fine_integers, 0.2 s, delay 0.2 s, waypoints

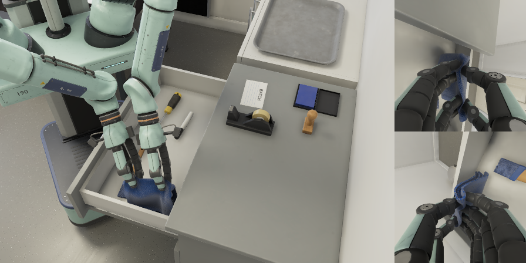R 603 38 141, 71 0 -71, -65 41 -64, 0, tips 0 -9 176, 15 15 177, -15 10 178. L 648 111 141, 66 -12 -74, 65 -40 64, 0, tips 0 12 176, 15 -8 178, -15 -13 177. Camera 1215 -55 1094, -57 28 -78, 44 90 0
60295,3794,14113,-13237,20361,-5429,0,0,-932,17631,1517,1515,17653,-1517,1026,17843,64829,11052,14081,21730,13426,7377,0,0,1163,17584,1517,-831,17798,-1517,-1267,17678

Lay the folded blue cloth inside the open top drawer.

58634,5288,11865,-13331,20292,-5397,0,0,2112,15727,1517,-522,16684,-1517,-1749,16430,63035,12833,11864,21675,13552,7418,0,0,-1814,15861,1517,1694,16464,-1517,819,16694
